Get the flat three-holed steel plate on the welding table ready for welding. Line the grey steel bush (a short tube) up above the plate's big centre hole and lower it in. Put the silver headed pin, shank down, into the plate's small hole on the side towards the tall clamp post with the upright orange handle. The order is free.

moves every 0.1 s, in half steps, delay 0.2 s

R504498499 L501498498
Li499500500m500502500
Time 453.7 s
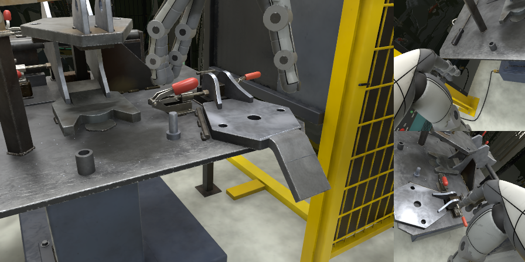C525 R588505455500600500404500527104t509490633i525612635m507613635r489613631e689450489 L509524333499600499596500473104t509510633i525388635m507387635r489387631e552512248

Li497500500m499521498r499511501
Li494500500m498547484r499545493
Li493500500m500557458r500563468
Lm501540454r501552444
Lm502516468r502523451
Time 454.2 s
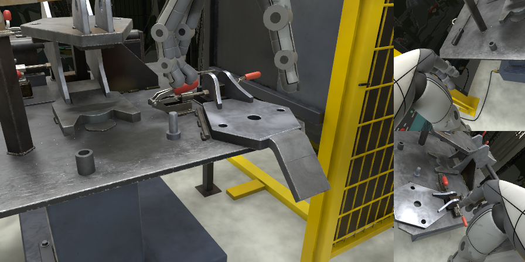C525 R588505455500600500404500527104t509490633i525612635m507613635r489613631e689450489 L509524333499600499596500473087t509510633i520388635m505425625r487420629e552512248

hold
Lm500501493r500500492
Lt500498501i499501500
L496504507499504502500t501494501i500504501m500500497
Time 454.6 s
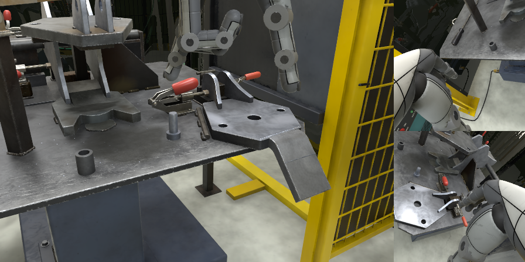C525 R588505455500600500404500527104t509490633i525612635m507613635r489613631e689450489 L509524333499600499596500473073t509510633i517389635m507453584r489457573e552512248

L483510521495508505500t502491501i500507501
L466520541491516507500t502490500i500507499
L450530558486522510500i500504499
L440538569485526514500i500503498
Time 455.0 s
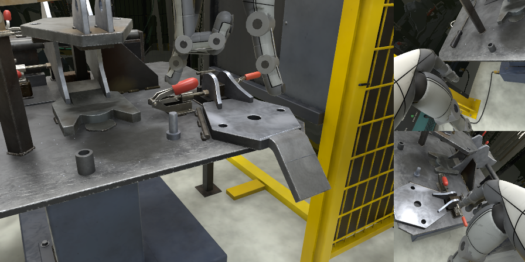C525 R588505455500600500404500527104t509490633i525612635m507613635r489613631e689450488 L506526336497600497595502469061t510504634i517399637m507453580r489457572e551513250

L438540574486528516500t501498499i500504499
L438542574484530517500t501495500i500507500
L437542572484530517500t502491500i500509500
L437544572486530516500t502490500i500511500
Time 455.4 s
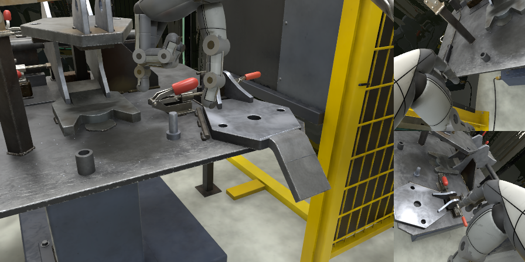C525 R588505455500600500404500527104t509490633i525612635m507613635r489613631e689450488 L493534351487598487587505451052t511497634i517404635m507453580r489457572e546514263

L437544570486528516500t502489500i500510500
L437544572486528516500t502491500i500504500
L435544572486530516500t500498500i499503500
L435542572486530516500t500499500e493494579
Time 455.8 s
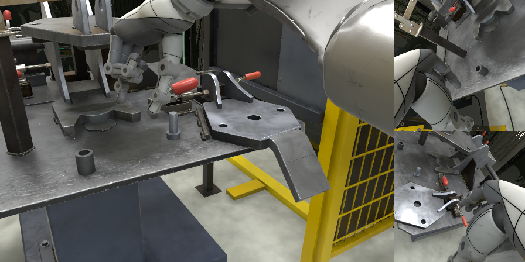C525 R588505455500600500404500527104t509490633i525612635m507613635r489613631e689450489 L478543366474594479575505434033t513484634i517417636m507453580r489457572e543515278

L437540570486530516500t500499500i500501500
L438540567486530516500t500501500i501502500
L440544567486530516500t500496499i501506499m500500499r500499499
L451544553490524515500t500498500i500500499m500500501r500499500
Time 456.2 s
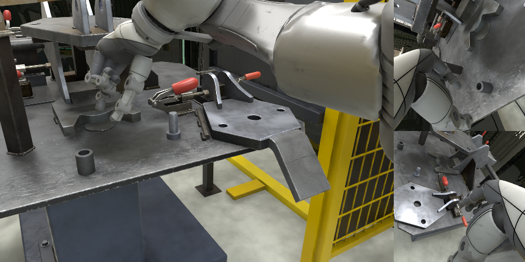C525 R588505455500600500404500527104t509490633i525612635m507613635r489613631e689450489 L464552381460588475558503419030t513482634i516418636m507453580r489457572e541514295

L464546533494516510500i499498500m500500501
L477538513498510507500
L487528499
L496516495
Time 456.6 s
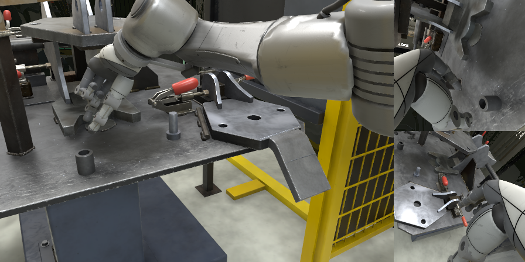C525 R588505455500600500404500527104t509490633i525612635m507613635r489613631e689450488 L453562392451583475545500411028t514480634i516419635m507453581r489456571e543515312

hold
hold
hold
hold
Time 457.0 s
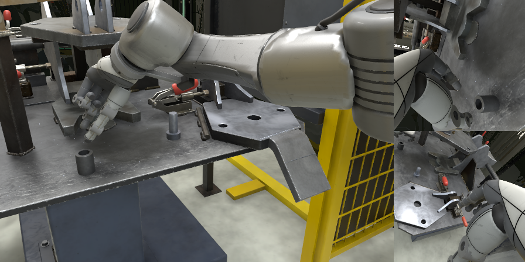C525 R588505455500600500404500527104t509490633i525612635m507613635r489613631e689450488 L452565391449582475544501410028t514480634i516418635m507453581r489456571e544517314

hold
L503496495
L505496495
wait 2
L501498498
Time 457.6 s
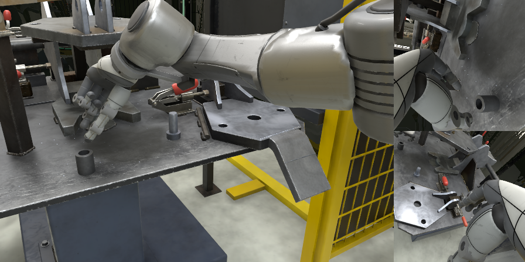C525 R588505455500600500404500527104t509490633i525612635m507613635r489613631e689450488 L452565391449582476544501410028t514480634i516418635m507453581r489456571e544517314

L501500498
L499516496
L496536495
L494544493
L494542493
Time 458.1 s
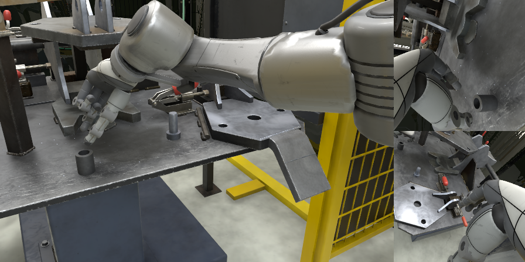C525 R588505455500600500404500527104t509490633i525612635m507613635r489613631e689450488 L452567391449582476544501410028t514480634i516418635m507453581r489456571e545517314

L494534493
L496524495
L499512496
hold
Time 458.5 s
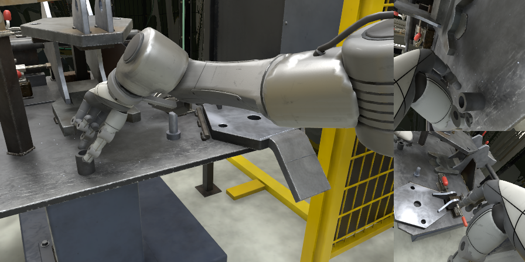C525 R588505455500600500404500527104t509490633i525612635m507613635r489613631e689450488 L450576390449583475544501410028t514480634i516418635m507453581r489456571e547521318

hold
Lt500499500i500502500
Lt501496500i500505500
Li500505500
Lt501496500i500505500
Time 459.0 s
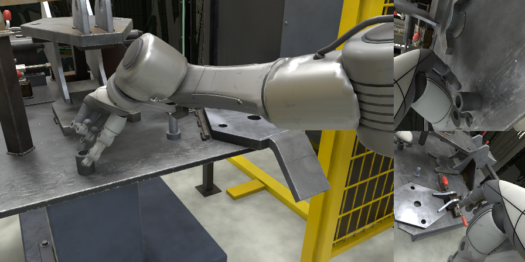C525 R588505455500600500404500527104t509490633i525612635m507613635r489613631e689450488 L449577390449582476544501410027t514479634i516419635m507453581r489456571e548522319

Lt501497500i500505500
Lt501497500i500505500
Lt501496500i500505500
Lt500501500i500505500
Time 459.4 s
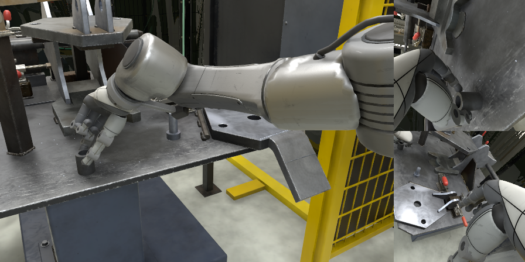C525 R588505455500600500404500527104t509490633i525612635m507613635r489613631e689450488 L449577390449582476544501410020t514475634i516425636m507453581r489456571e548522319

Li500505500
Lt500497499i500503499m500500499
Lt501489498i501509497m500500497r500500498
Lt501482496i502515495m500500496r500500497
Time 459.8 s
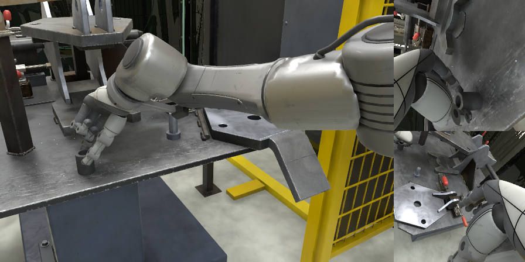C525 R588505455500600500404500527104t509490633i525612635m507613635r489613631e689450488 L449577390449582476544501410018t514476634i516430636m507453581r489456571e548522319

Lt502481495i503517494r500500497
Lt501481496m500500497r500500497
Lt501482496i503517495m500500497r500500497
Lt501482496m500500497r500500497
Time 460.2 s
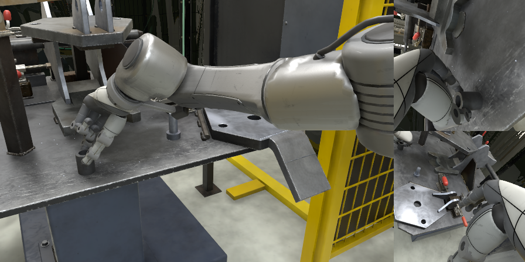C525 R588505455500600500404500527104t509490633i525612635m507613635r489613631e689450488 L449577390449582476544501410014t515473634i517431635m507453577r489456568e548522319

Lt501482495m500500497r500499497
L503496497t501482495m500500497r500499497
L506486498t501482495i502517494m500500497r500499497
L506472500t501482495m500500497r500499497
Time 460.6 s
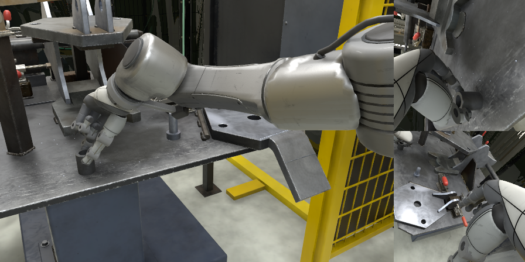C525 R588505455500600500404500527104t509490633i525612635m507613635r489613631e689450488 L449577390449582476544501410014t515473634i517431635m507453573r489455564e548522319

L511452503t501482495m500500497
L523440508502504499500t501482495m500499498r500499498e485472475
L552442523504514499500t501482495m500499498
L581452536504524501500t501482495m500499499
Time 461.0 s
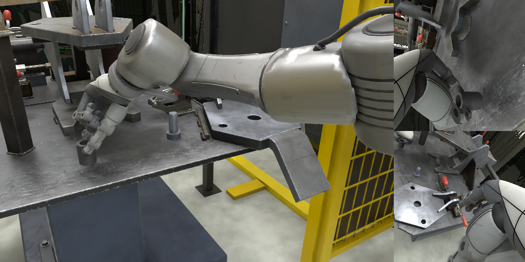C525 R588505455500600500404500527104t509490633i525612635m507613635r489613631e689450489 L451571391449582476544501410014t515473634i517431635m507453569r489454561e546520317

L596466546506528500500t501482495
L597474550508530498500t501482495
L596478552508530498500t501482495
L596478552508532498500t501482495
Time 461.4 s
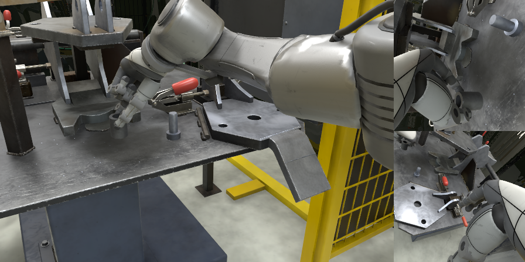C525 R588505455500600500404500527104t509490633i525612635m507613635r489613631e689450489 L465562398445582486531504405015t515473634i517431635m507452568r489454560e543518306

L593482551508532498500t501482495
L593488551506532498500t501482495e500498500
L595492550506532498500t501482495e501498502
L596494552508532498500t501482495e502502508
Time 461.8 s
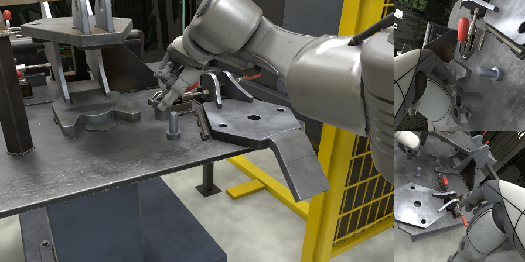C525 R588505455500600500404500527104t509490633i525612635m507613635r489613631e689450488 L486558412444583505506510401015t515473634i517431635m507452568r489454560e543520302

L596498552508532498500t501482495e504508513
L598502552508532498500t501482495e505510517
L598506552508532498500t501482495e504506522
L595508550508530500500t501482495
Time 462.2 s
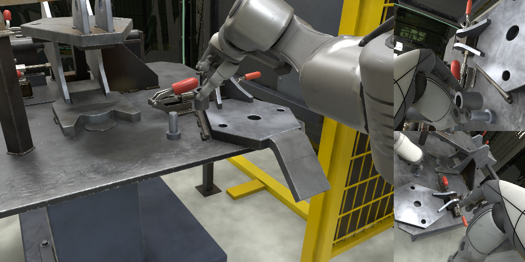C525 R588505455500600500404500527104t509490633i525612635m507613635r489613631e689450488 L506557423448583521484514402015t515473634i517431635m507452568r489454560e544520303

L593512551508530500500t501482495
L589518550508530498500t501482495
L569522539506524498500t501481495
L546528522504516499500t501481495
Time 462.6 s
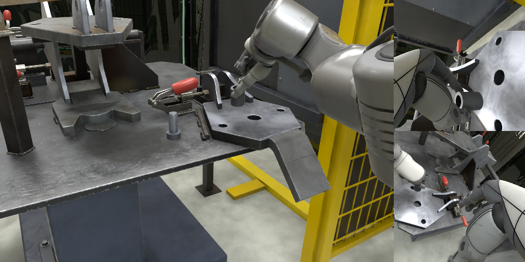C525 R588505455500600500404500527104t509490633i525612635m507613635r489613631e689450488 L526560435454581536463519409015t515473634i517431635m507452568r489454560e545523307

L523528508502508499500t501481495
L508524500t501481495
Lt501481495
L501502498t501481495
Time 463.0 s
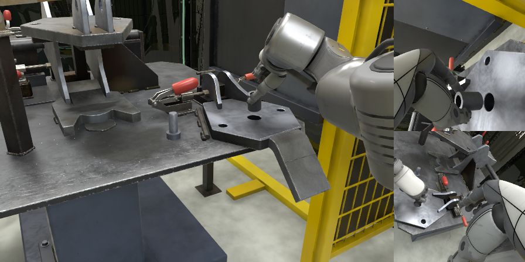C525 R588505455500600500404500527104t509490633i525612635m507613635r489613631e689450488 L535566440458581542454521414015t515473634i517431635m507452568r489454560e547526311

Lt501481495i502516495
Lt501481495
L501498498t501481495
L505506496t502482495
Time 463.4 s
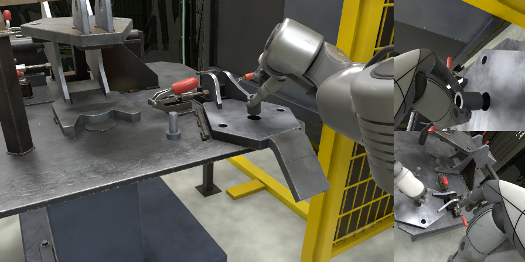C525 R588505455500600500404500527104t509490633i525612635m507613635r489613631e689450488 L535567440458581542454521414015t515473634i517431635m507452568r489454560e547527311

L508514498t502482495
L508514498t502482495
L503510497t502482495
L500504494t502482495
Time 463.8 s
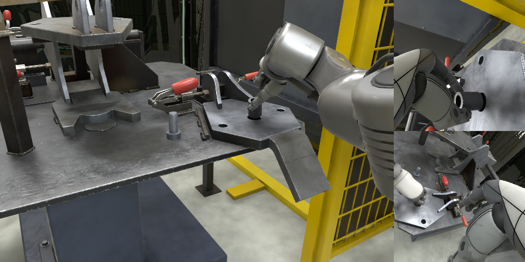C525 R588505455500600500404500527104t509490633i525612635m507613635r489613631e689450488 L535570440459581542454521414015t515473634i517431635m507452568r489454560e548529311

L500500492t501482495
L503500497490500507500t501482495
L505502505479500512500t501482495
L507502510475500513500t501483495i503518494
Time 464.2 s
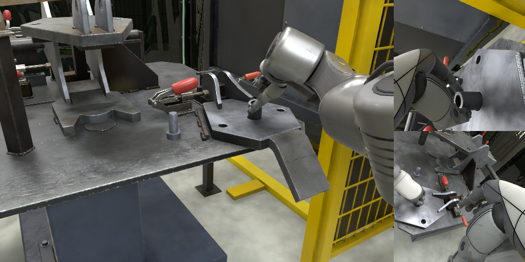C525 R588505455500600500404500527104t509490633i525612635m507613635r489613631e689450488 L535571440458581542454521414015t515472634i516431635m507452568r489454560e548530311

L507504509479500512500t501482495
L507500502488500508500t501482495
Lt501482495
L501496498498500501500t501482495
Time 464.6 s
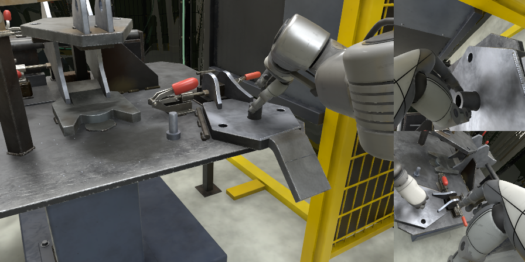C525 R588505455500600500404500527104t509490633i525612635m507613635r489613631e689449488 L536573442450582529453502412015t515472634i516431635m507452568r489454560e548523318

Lt501482495
Lt501482495
L501498498t501482495
L503504497t501482495
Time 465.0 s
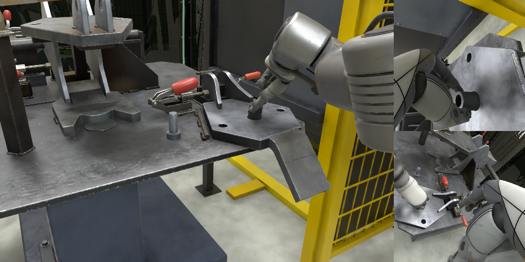C525 R588505455500600500404500527104t509490633i525612635m507613635r489613631e689450488 L536572441450582527453501412015t515472634i516431635m507452568r489454560e548522319

L503512497t501482495
L503516497t501482495
L501514498t501482495
L501508498t501482495
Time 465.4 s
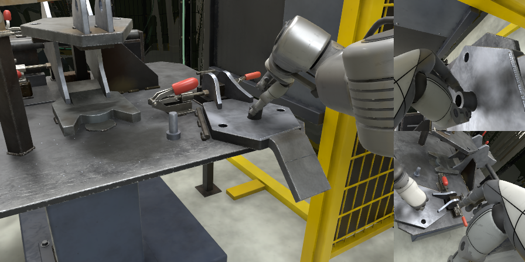C525 R588505455500600500404500527104t509490633i525612635m507613635r489613631e689450488 L536574441450582528453501412015t515472634i516431635m507452568r489454560e548523319

L503504497t500487497i502513496
L503502497t500495499i501505499
Lt500501500i500499500
hold
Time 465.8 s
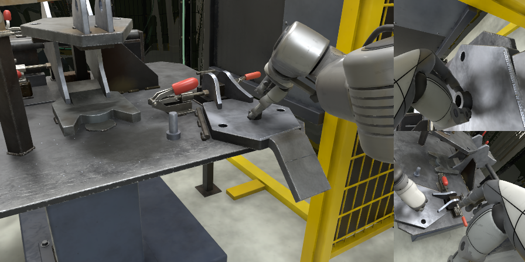C525 R588505455500600500404500527104t509490633i525612635m507613635r489613631e689450488 L536576442450582528453501412015t515472634i516431635m507452568r489454560e549524320

Li500499500
Lt500500499i500499500
Lt499502500i500496500
Lt499506500i500490500m500501503r500501503
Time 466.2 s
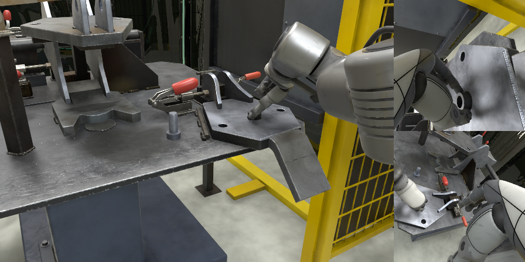C525 R588505455500600500404500527104t509490633i525612635m507613635r489613631e689449488 L536576441450582528453501412018t514475634i516429635m507452568r489454560e549525320

Lt499508500i501486500m500500505r500501506
Lt499505500i501487500m500500506r500501507
Lt500501500i501490500m500500507r500501506
L501500498m500500506r500501505
L501496498t500497501i500498501m500501506r500501504
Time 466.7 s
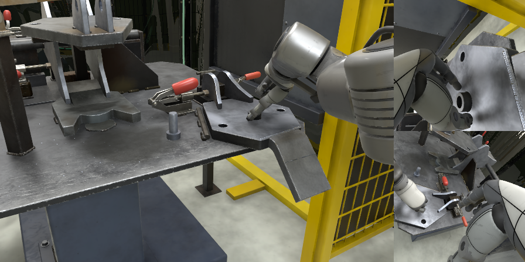C525 R588505455500600500404500527104t509490633i525612635m507613635r489613631e689450488 L536576441450582528453501412030t513482634i516418635m507452573r489455566e549525320

L501480498t501497501i500503501
L497460497i500505500
L477446486504498507500
L451444472509496516500t500499499i500501500
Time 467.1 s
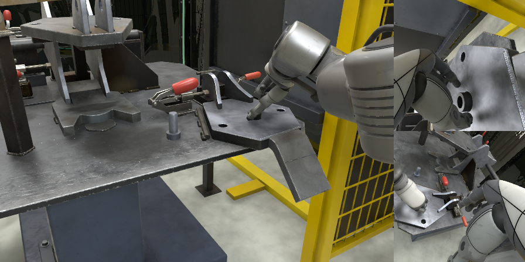C525 R588505455500600500404500527104t509490633i525612635m507613635r489613631e689450488 L536575441450582528453501412030t514479634i517414635m507453580r489456571e548524319

L429460462511494524500t500494499i500505500m500500499r500500499
L417480455513492530500t500500499i500500501r500501500
L412490454515492531500t500501500i499500500
L412492452515492531500i500501500
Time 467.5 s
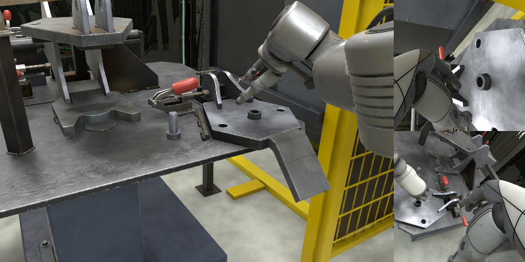C525 R588505455500600500404500527104t509490633i525612635m507613635r489613631e689449488 L527565437441575530455500411024t514476634i517419635m507453580r489456571e546521313

L410494453513492532500
L413496456513492530500m500500501
L427508469511494524500
L447518482507496517500
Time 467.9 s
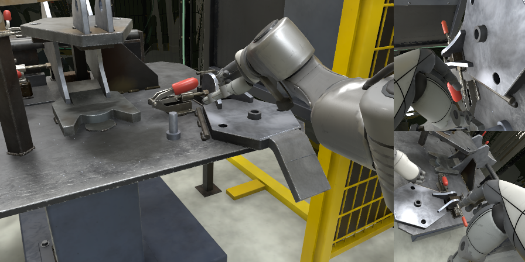C525 R588505455500600500404500527104t509490633i525612635m507613635r489613631e689450488 L507562428425558533460500408024t514477634i516420635m507453580r489457571e547529303

L469522494
L485518498
L496510499
hold
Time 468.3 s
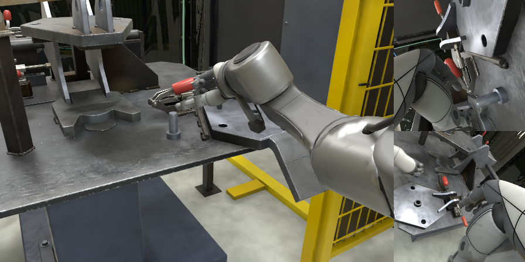C525 R588505455500600500404500527104t509490633i525612635m507613635r489613631e689450488 L495565424418547533463500407024t514477634i517421635m507453581r489457571e550536301

hold
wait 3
L500498500
hold
hold
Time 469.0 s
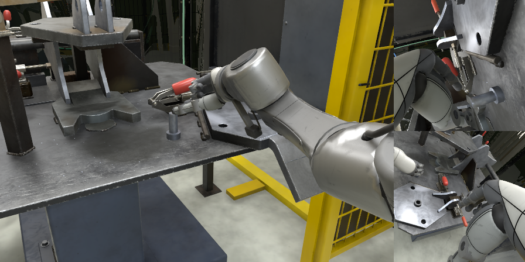C525 R588505455500600500404500527104t509490633i525612635m507613635r489613631e689450488 L494566424418546533463500407024t514477634i517421635m507453581r489457571e551537301

L501496498
hold
L501500498t500499500i500502500
L497514503t500496500i500504500m500500499
L490528507t500499500i500501500
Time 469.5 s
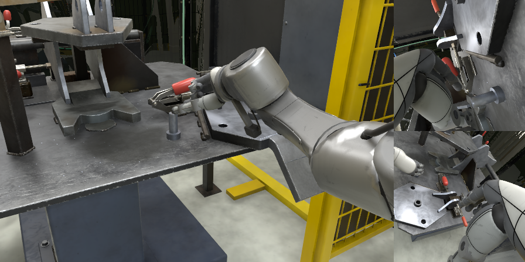C525 R588505455500600500404500527104t509490633i525612635m507613635r489613631e689450488 L494566424418546533463500407024t514477634i517421635m507453581r489457571e551537302

L484538509
L484538509
L485530504m500500501
L490520503
